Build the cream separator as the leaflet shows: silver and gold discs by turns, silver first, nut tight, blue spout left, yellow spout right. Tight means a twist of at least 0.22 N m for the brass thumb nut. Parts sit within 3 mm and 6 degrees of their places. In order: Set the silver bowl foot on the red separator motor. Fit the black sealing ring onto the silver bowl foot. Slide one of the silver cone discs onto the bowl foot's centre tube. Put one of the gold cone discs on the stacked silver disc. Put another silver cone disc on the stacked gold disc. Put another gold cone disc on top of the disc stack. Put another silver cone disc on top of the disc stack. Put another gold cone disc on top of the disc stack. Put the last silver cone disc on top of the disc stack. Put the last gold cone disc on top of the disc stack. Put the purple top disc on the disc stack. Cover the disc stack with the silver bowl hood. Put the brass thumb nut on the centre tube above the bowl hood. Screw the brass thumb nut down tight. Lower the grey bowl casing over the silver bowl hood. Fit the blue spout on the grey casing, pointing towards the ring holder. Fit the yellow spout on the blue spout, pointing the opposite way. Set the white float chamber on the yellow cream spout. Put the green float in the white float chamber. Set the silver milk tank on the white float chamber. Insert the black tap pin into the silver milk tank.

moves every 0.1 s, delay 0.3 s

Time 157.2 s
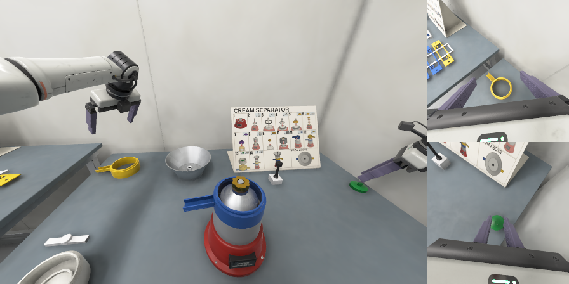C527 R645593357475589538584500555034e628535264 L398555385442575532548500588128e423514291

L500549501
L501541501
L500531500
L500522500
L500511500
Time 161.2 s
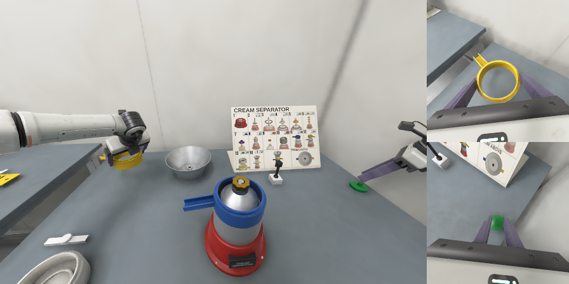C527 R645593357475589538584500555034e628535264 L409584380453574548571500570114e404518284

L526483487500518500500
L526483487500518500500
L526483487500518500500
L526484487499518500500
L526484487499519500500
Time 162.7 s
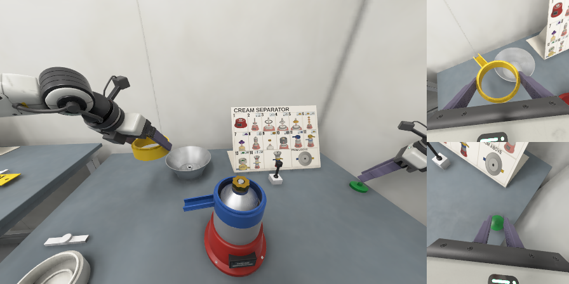C527 R645593357475589538584500555034e628535264 L450558358516574565597500475114e384509263

L525484484500519500500
L526485483500519499500
L526487483499518499500e503499503
L525489483500518500500
L525490483500519500500
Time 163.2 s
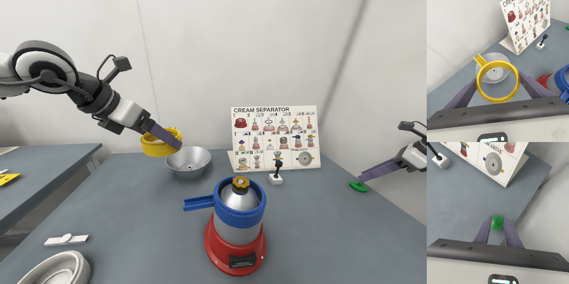C527 R645593357475589538584500555034e628535264 L466548348540574554580500440114e383510262

L524494483500519500500
L525497483500518500500
L525498482500518500500
L524498482500518500500
L524500482500519500500
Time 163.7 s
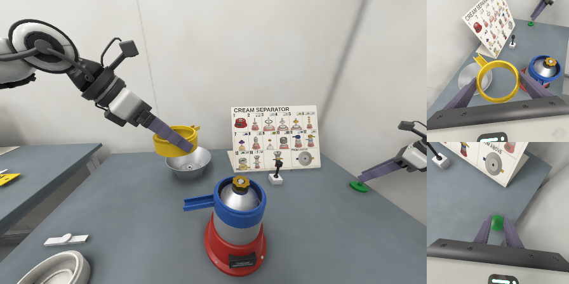C527 R645593357475589538584500555034e628535264 L479544339556575536554500416114e386511267

L524500482500519499500
L523500481500518500500
L523500482500518500500
L523500482500518500500e516501514
L522500482500518500500e517501514
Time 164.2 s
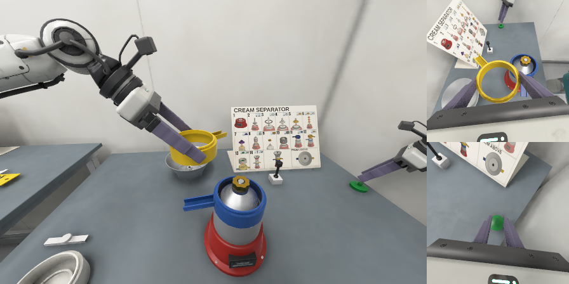C527 R645593357475589538584500555034e628535264 L492543328565575515522500402114e392514274

L522500481500518500500e519502515
L522500482499518499500e521503516
L522500482500518499500
L522500482500518500500
L521500482500518500500
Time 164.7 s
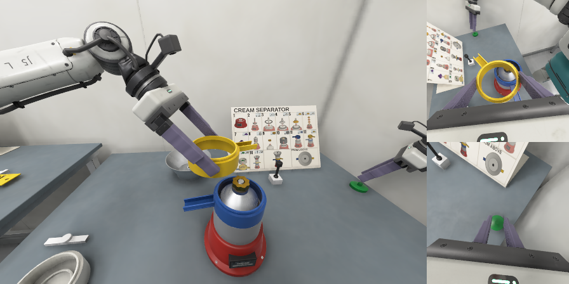C527 R645593357475589538584500555034e628535264 L505544318566575491487500401114e402515282

L518502484500516500500
L515504487500513499500
L511506491500509500500
L507507495500506500500
L503505497
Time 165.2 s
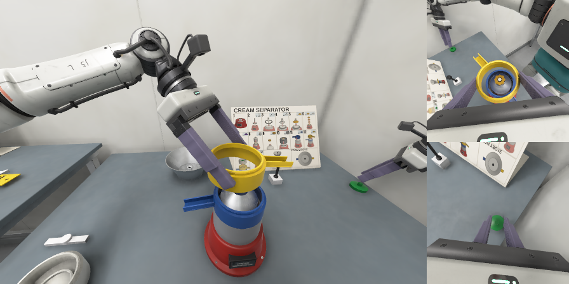C527 R645594357475589538584500555034e628535264 L514544310561574472458500409114e413517288

hold
L500500500500500500500
hold
hold
L499511501
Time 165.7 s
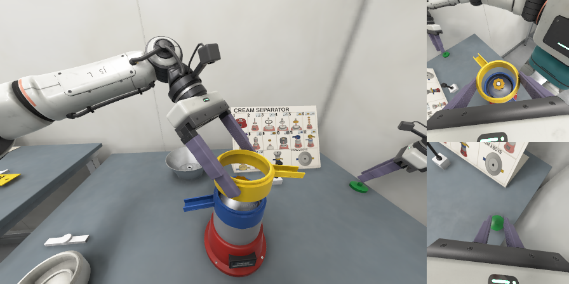C527 R645593357475589538584500555034e628535264 L517547308558574468452500413114e417518291

L499521501
L500523501
L500520500
L500515500
L499511500
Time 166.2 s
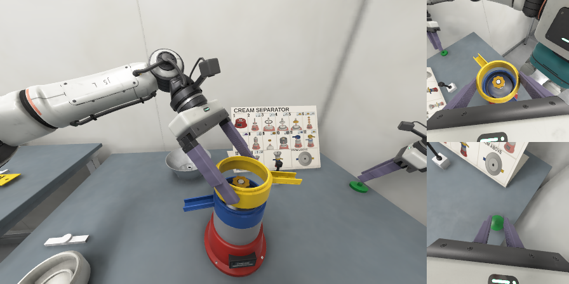C527 R645593357475589538584500555034e628535264 L517554308558574467451500413114e416522291

hold
hold
hold
L500500500500500500500
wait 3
L500500500500500500514
